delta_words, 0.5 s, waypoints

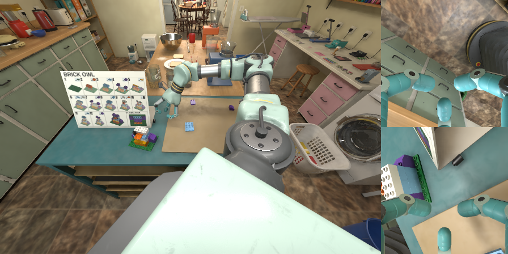R -139 472 484, -49 86 -18, 79 52 34, 36, tips 0 -26 133, 22 13 132, -22 13 133. L -522 339 -222, 0 100 0, 41 0 91, 27, tips 0 22 133, 18 -11 133, -18 -10 133. Base. Head -54 50. Camera 1433, 0 77 64, 100 0 0

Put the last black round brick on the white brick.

R left 17 down 32 away 31 tipnear 5 cw 15 tipleft 13 open 1t500500501i500500500m500500500 L right 0 close 1t500500500i500501500m500500500 B500500500
